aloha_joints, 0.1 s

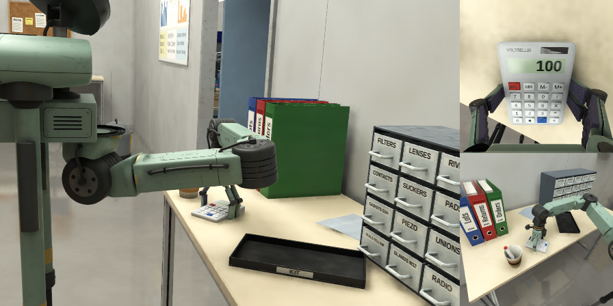R joints 28 98 -84 118 -80 91 54, 590 221 859, 0 0 -100, 59 -80 0, 99. Torso joints 618. Camera 183 -1086 1324, 31 93 -20, 95 -30 6
[0.496, 1.716, -1.473, 2.059, -1.398, 1.588, 0.935, 0.83, 0.618]

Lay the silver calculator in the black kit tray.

[0.497, 1.722, -1.464, 2.054, -1.387, 1.592, 0.931, 0.67, 0.618]
